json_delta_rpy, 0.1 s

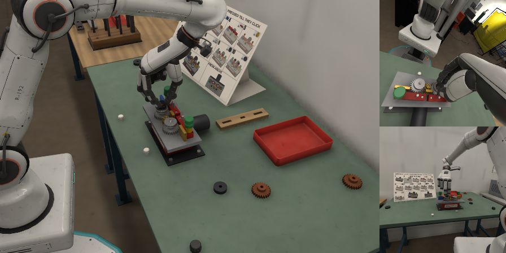R 472 202 132, 0 -1 -100, -99 16 0, 12, tips 22 48 176, 34 78 177, 9 86 179, -14 59 84, -30 58 76. Base. Camera 358 -676 755, 17 75 -64, 98 -22 0

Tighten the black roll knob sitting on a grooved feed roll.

{"arm": {"grip": 0.00}}
